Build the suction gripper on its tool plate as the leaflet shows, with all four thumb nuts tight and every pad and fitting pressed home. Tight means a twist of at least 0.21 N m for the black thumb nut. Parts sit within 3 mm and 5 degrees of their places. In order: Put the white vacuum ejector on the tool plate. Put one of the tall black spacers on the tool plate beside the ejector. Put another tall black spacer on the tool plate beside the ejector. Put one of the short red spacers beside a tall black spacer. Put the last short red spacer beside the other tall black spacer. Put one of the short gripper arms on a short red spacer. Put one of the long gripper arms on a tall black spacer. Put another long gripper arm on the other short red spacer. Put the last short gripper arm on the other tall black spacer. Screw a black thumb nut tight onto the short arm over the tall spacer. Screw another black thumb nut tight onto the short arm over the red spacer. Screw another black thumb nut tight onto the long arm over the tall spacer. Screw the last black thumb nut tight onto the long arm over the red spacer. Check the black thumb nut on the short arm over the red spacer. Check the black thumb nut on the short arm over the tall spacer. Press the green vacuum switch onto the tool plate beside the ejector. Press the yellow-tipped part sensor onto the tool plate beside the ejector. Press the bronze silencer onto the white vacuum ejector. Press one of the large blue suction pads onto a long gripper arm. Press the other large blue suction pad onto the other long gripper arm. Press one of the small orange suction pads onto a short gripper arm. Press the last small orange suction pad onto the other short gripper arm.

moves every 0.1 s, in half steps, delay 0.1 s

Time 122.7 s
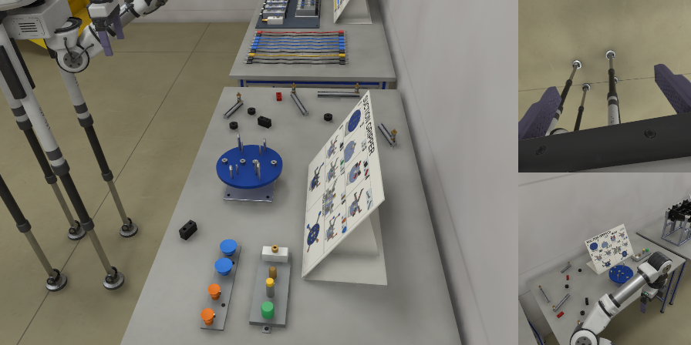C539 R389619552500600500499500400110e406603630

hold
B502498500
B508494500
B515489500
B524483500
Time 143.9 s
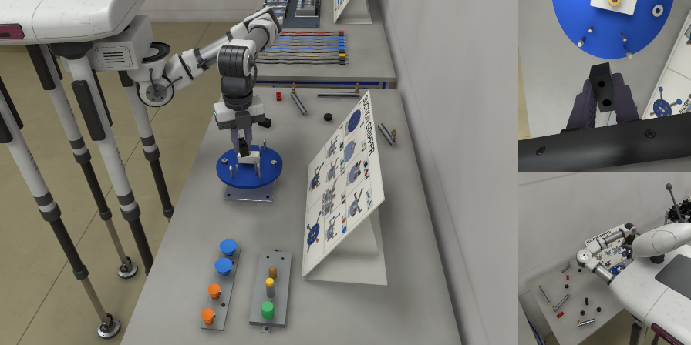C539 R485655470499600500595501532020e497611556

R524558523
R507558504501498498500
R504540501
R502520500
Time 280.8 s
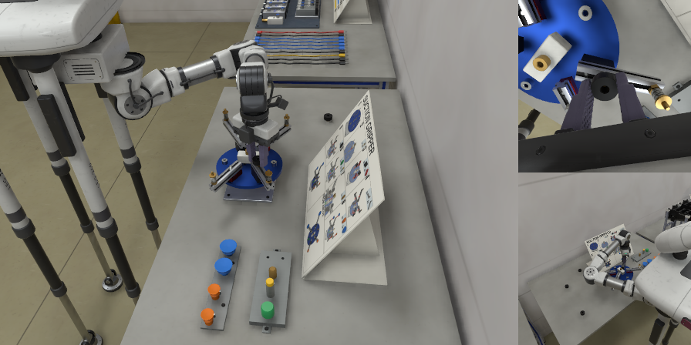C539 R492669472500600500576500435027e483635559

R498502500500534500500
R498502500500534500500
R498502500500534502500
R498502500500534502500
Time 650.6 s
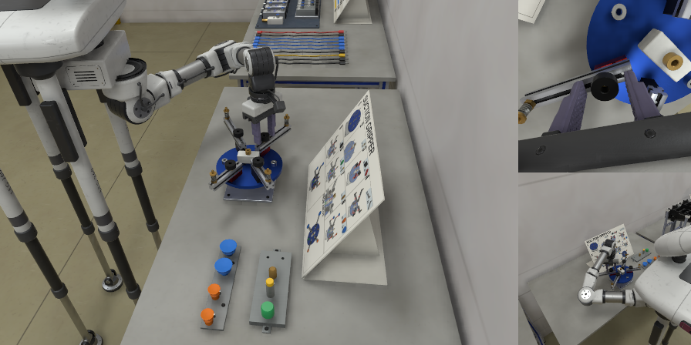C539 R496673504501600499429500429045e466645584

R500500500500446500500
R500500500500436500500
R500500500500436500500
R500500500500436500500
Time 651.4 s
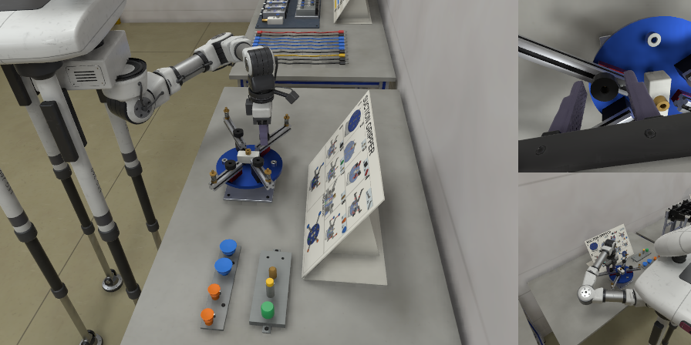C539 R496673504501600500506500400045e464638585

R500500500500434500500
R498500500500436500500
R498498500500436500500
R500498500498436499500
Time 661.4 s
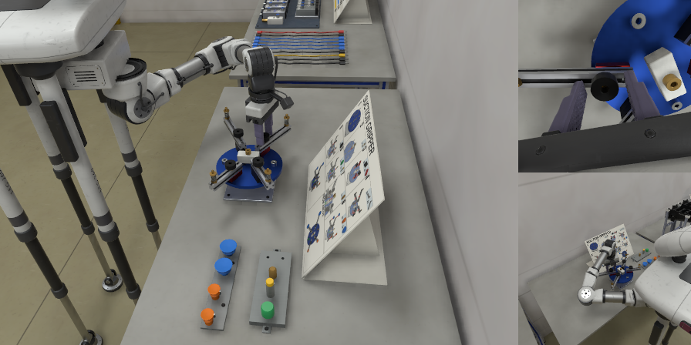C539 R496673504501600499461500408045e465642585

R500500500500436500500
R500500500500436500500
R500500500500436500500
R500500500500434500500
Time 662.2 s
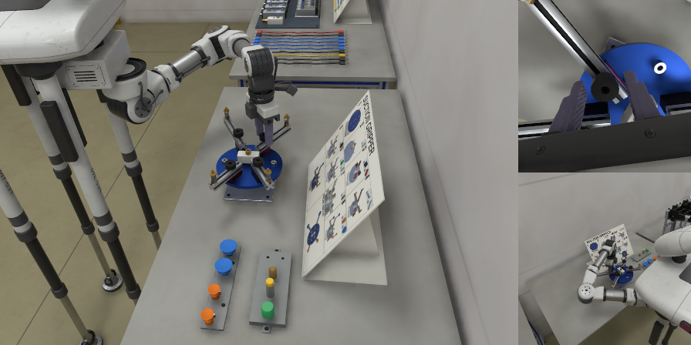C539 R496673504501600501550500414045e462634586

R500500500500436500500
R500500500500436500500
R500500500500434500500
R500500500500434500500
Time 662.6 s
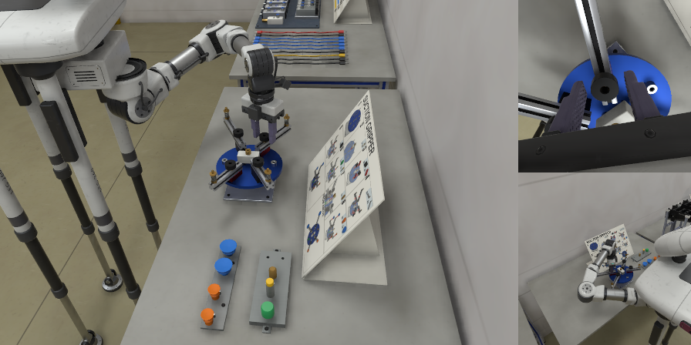C539 R496673504501600501584500445045e461629586

R500500500500436500500
R500500500500436500500
R500500500500436500500
R500498500500436500500
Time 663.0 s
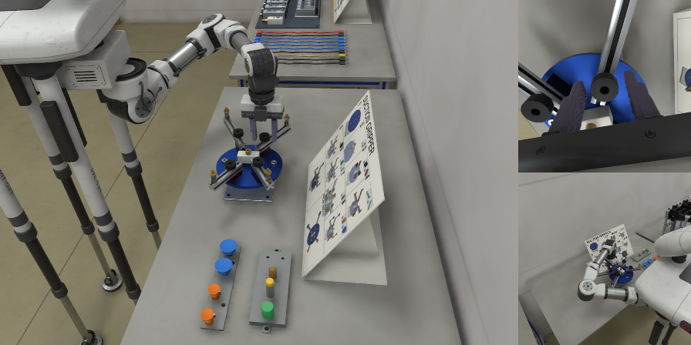C539 R496673504500600501600500495045e459623586

R500500500500436498500
R500500500500436500500
R500500500500436500500
R500500500500434500500
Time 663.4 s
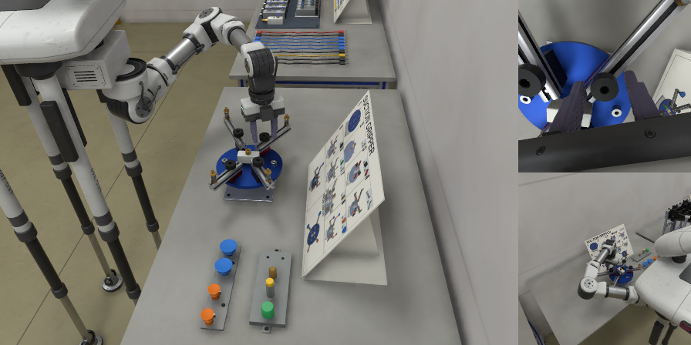C539 R496673504500600501592500540045e457618585

R500500500500434500500
R498500500500446500500
R500500500500470500500
R500500500
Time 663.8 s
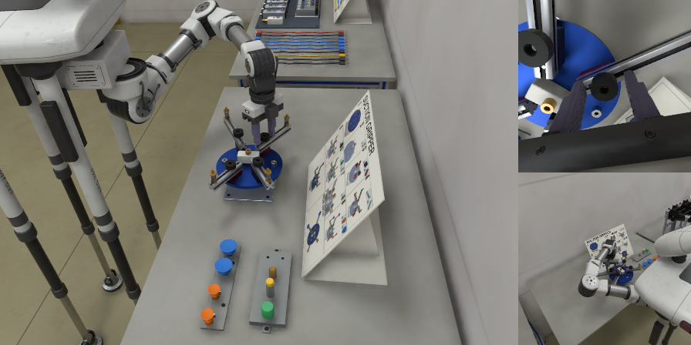C539 R496673504499600501572499570045e456614584

hold
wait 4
R500500500500500500493
hold
hold
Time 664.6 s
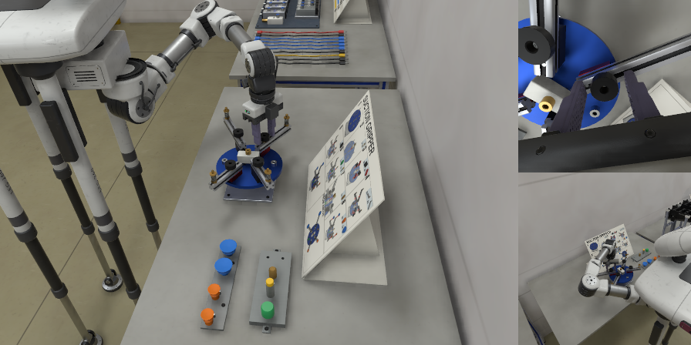C539 R496673504499600501571500570045e456613584

R500500500500500500493
R500500500500500500493
R500500500500500500493
R500500500500500500493
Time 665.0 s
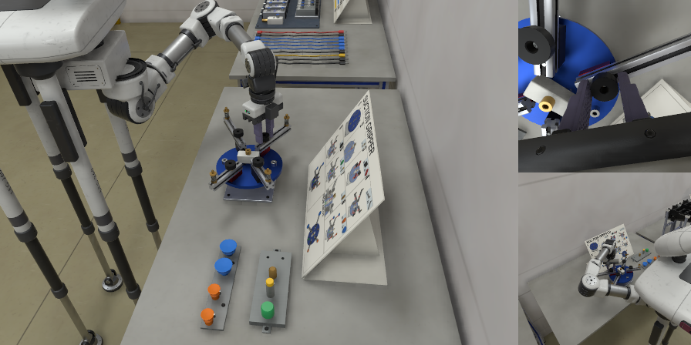C539 R496673504499600501571500570031e456613584

hold
hold
R500500500500500500493
R500500500500500500504
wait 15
R500500500500512500500
R500500500500542500500
R500500500500570500500
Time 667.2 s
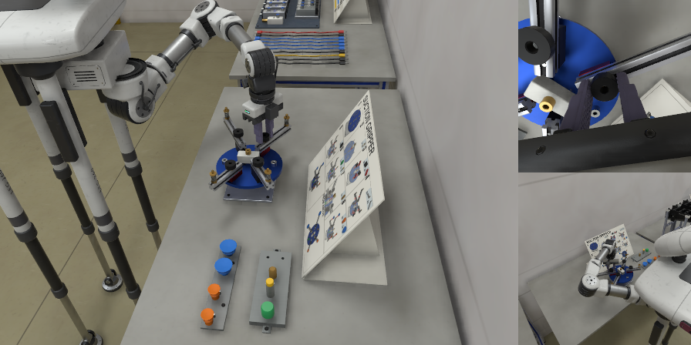C539 R496673504499600501573500569029e456614584

R500500500500582500500
R500500500500584500500
R500500500500584500500
R500500500500584500500
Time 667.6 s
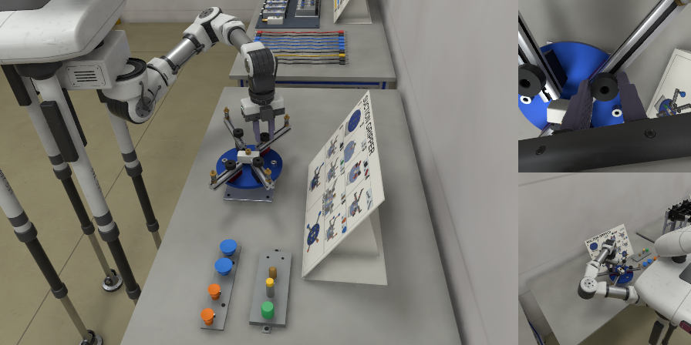C539 R496673504500600501598500521029e458620586

R500500500500584500500
R500500500500582500500
R500500500500582500500
R500500500500584500500
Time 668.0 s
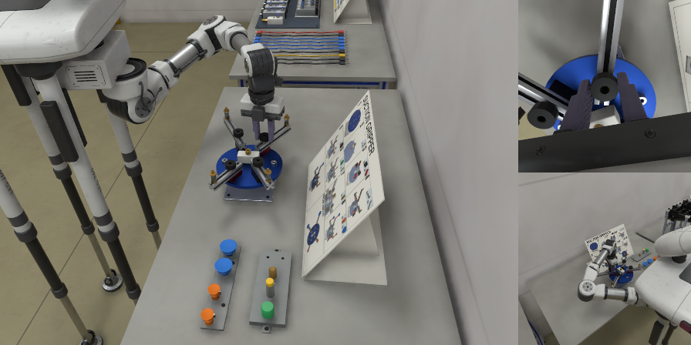C539 R496673504501600501590500456029e461628586

R500500500500584500500
R500500500500584500500
R500500500500584500500
R500500500500584500500
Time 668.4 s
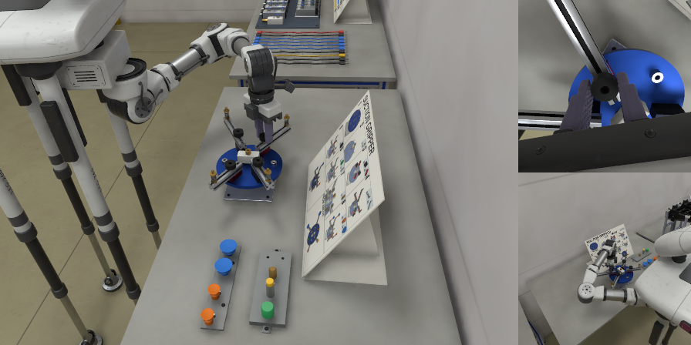C539 R496673504501600500549500413029e462634586

R500500500500582500500
R500500500500582500500
R500500500500584500500
R500500500500584500500
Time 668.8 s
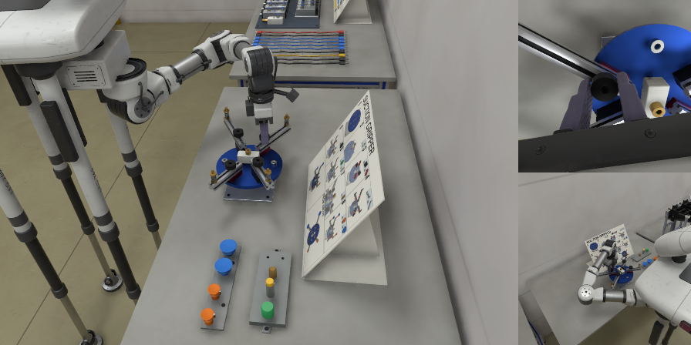C539 R496673504501600500492500400029e464639586

R500500500500584500500
R498500500500584500500
R498500500500572500500
R500500500500540500500
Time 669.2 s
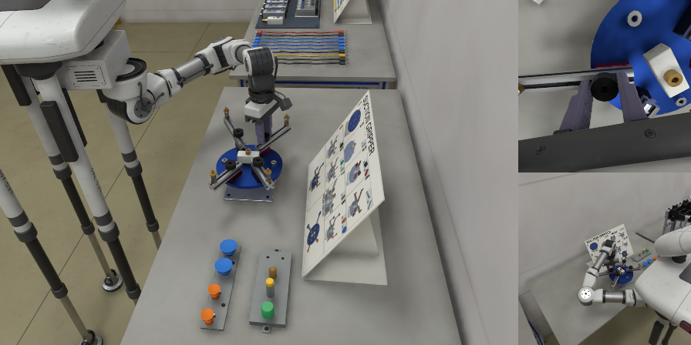C539 R496673504501600499443500418029e465643585

hold
hold
R500500500500500500516
hold
hold
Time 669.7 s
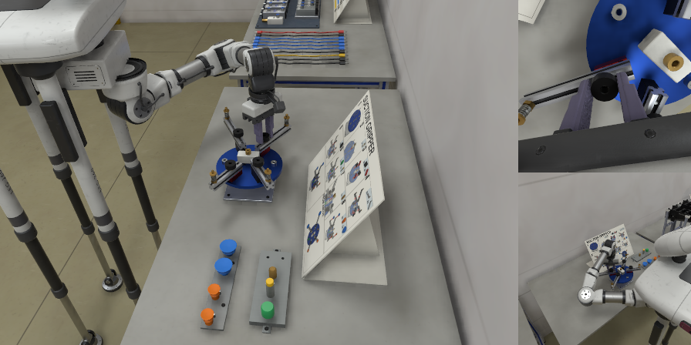C539 R496673504501600499429500429029e465644585

hold
hold
hold
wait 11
R500500500500490500500
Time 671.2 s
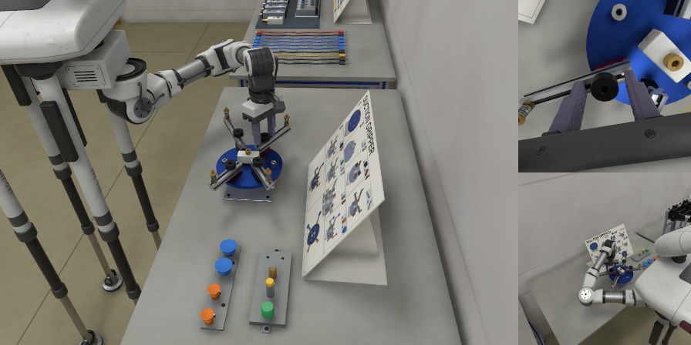C539 R496673504501600499429500429045e465644585

R500500500500466500500
R500500500500446500500
R500500500500436500500
R500500500500436500500
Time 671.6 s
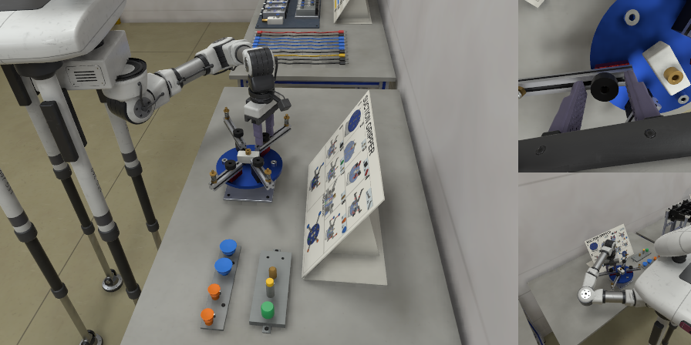C539 R496673504501600499451500413045e465643585

R500500500500436500500
R500500500500436500500
R500500500500434500500
R500500500500434500500
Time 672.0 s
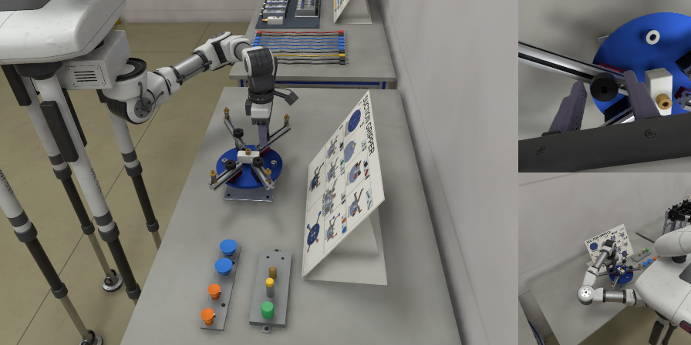C539 R496673504501600500495500400045e464639586

R500500502500436500500
R500500502500436500500
R500500500500436500500
R500500500498436500500
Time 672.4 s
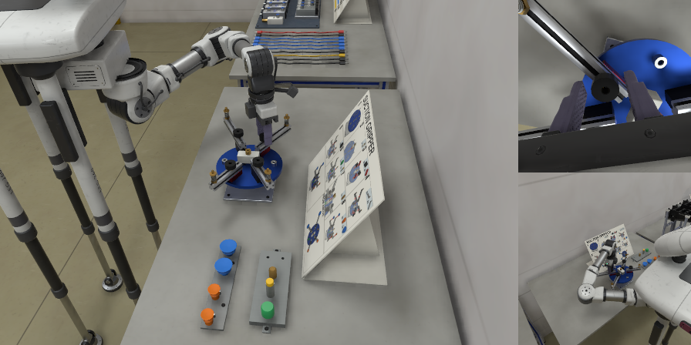C539 R496673504502600501540500409045e462634586

R500500500500436500500
R500500500500436500500
R500500500500436500500
R500498502500434498500
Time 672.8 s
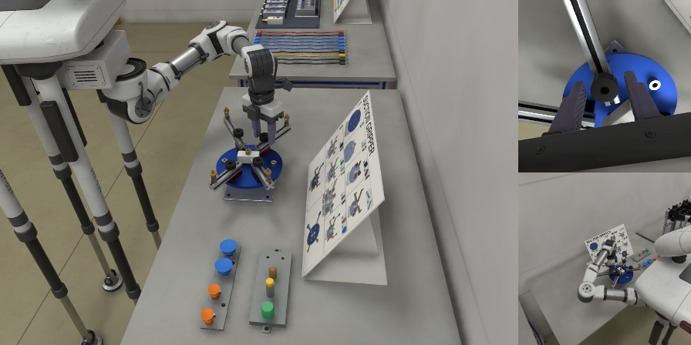C539 R496674504501600501580500441045e461629586

R500498500500434498500
R500500500500436500500
R500502500498436500500
R500500500500436500500
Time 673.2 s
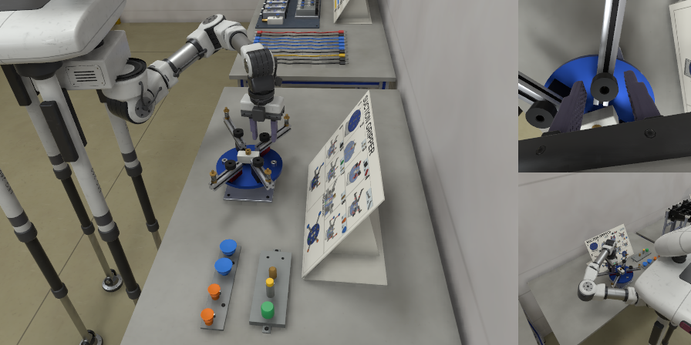C539 R496674504501600501599499483045e459624586

R498500500500436500500
R500500500500436500500
R500500500500436500500
R500498500500436500500
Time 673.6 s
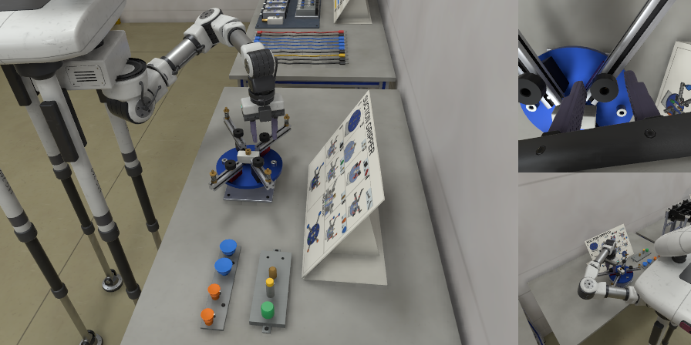C539 R496674504500600502597499524045e458620586

R500500500500434500500
R500500500500434500500
R500500500500446500500
R500500500500470498500
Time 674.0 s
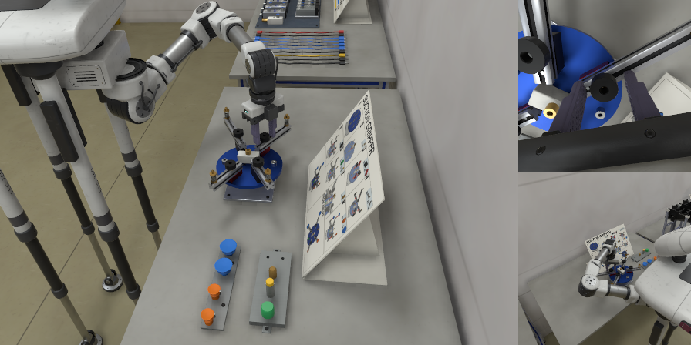C539 R496673504499600502576499565045e456615584

hold
hold
hold
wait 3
R500500500500500500493
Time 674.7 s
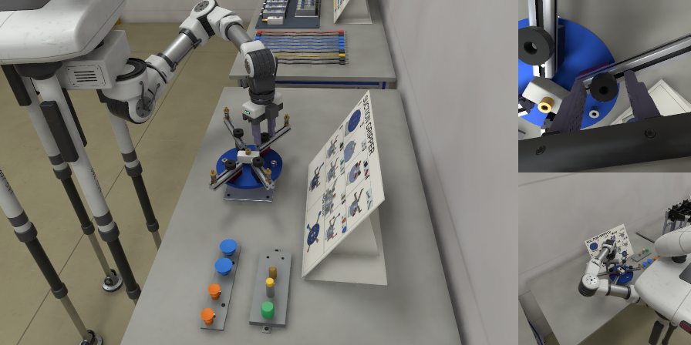C539 R496674504500600502571499571045e455613584

hold
hold
R500500500500500500504
hold
R500500500500500500493
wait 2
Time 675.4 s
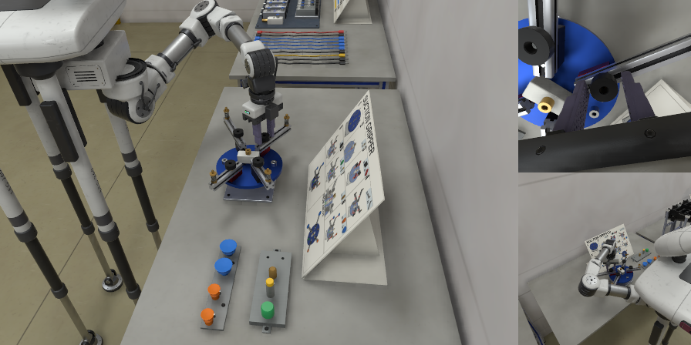C539 R496674504500600502571499571039e455613584

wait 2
R500500500500500500504
hold
R500500500500500500493
hold
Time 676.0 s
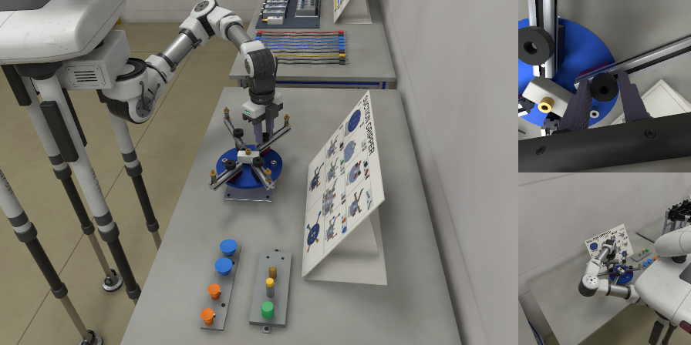C539 R496674504500600502571499571033e455613584

R500500500500500500493
R500500500500500500493
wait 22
R500500500500512500500
R500500500500542500500
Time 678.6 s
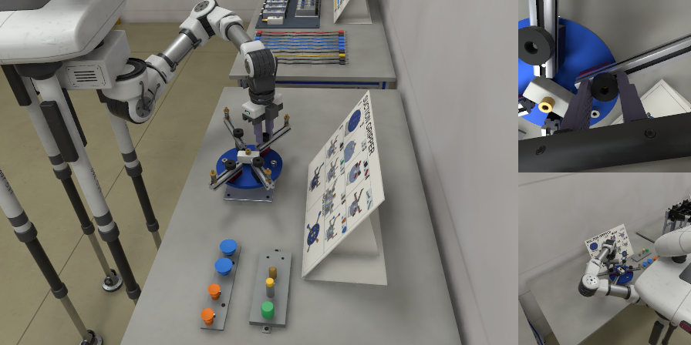C539 R496674504500600501571499570029e455613584

R500500500500570500500
R500500500500582500500
R500500500500584500500
R500500502500584500500
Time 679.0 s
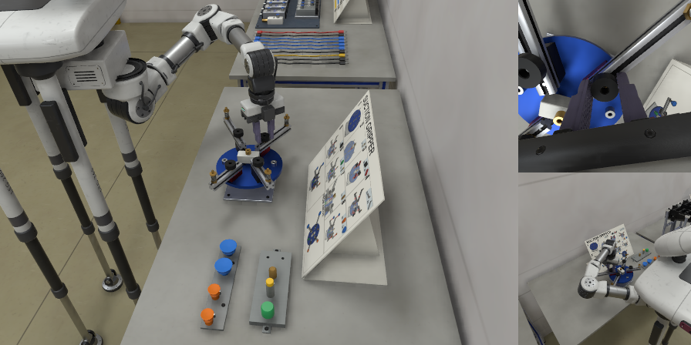C539 R496674504500600501593499536029e457618585

R500500500500584500500
R500500500500582500500
R500500500500582500500
R500500500500584500500
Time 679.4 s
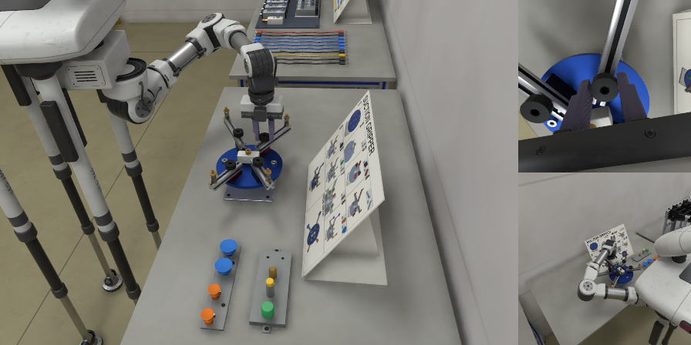C539 R496674504501600501595499470029e460626586

R500500500500584500500
R500500500502584500500
R500500500502584500500
R500500500500584500500
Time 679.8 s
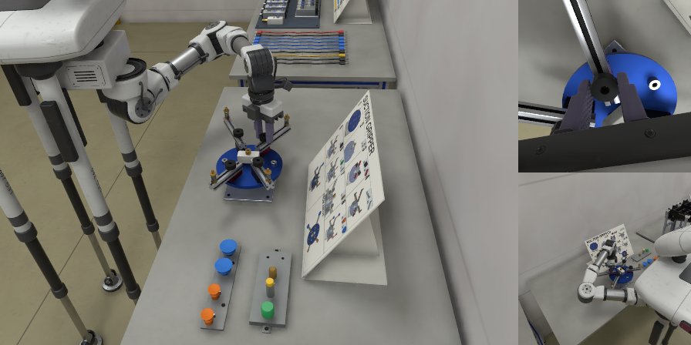C539 R496674504502600501562499421029e462632586

R500500500500582502500
R500500500500582502500
R500500500500584500500
R500500500500584500500
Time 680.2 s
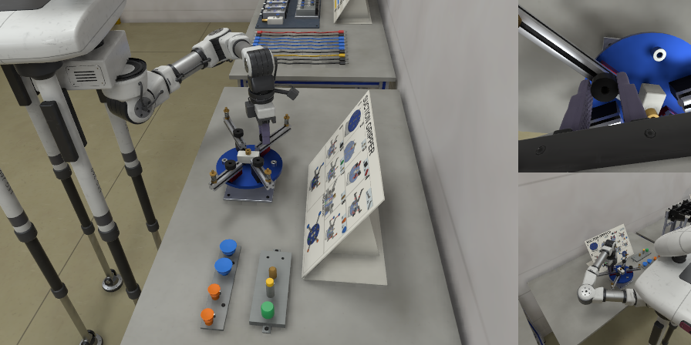C539 R496674504501600500507500400029e463638586

R500500500500584500500
R500500500500584500500
R500500500500584500500
R500500500500570500500
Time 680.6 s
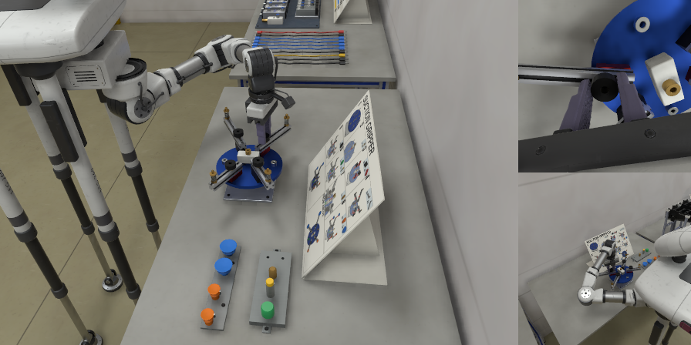C539 R496674504501600499456500410029e464641585

R500500500500540500500
hold
hold
R500500502500500500516
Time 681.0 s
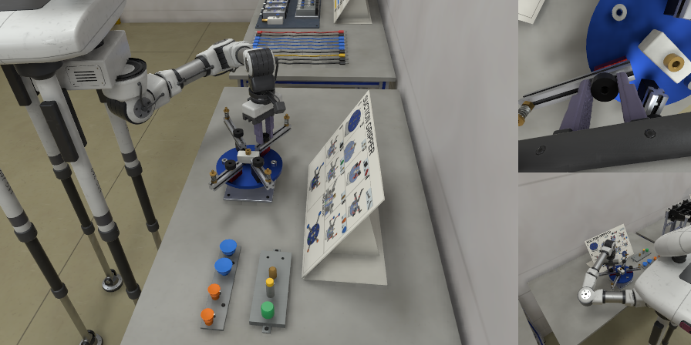C539 R496674504501600499429500429029e465644585

hold
hold
hold
hold
hold
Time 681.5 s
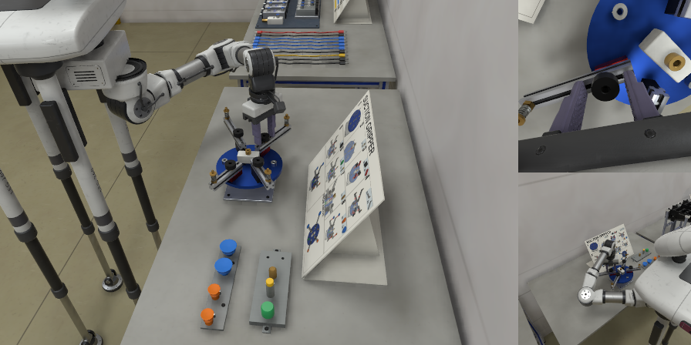C539 R496674504501600499429500429045e465644585

hold
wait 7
R500498498502500500493e498480500
Re496470501
hold
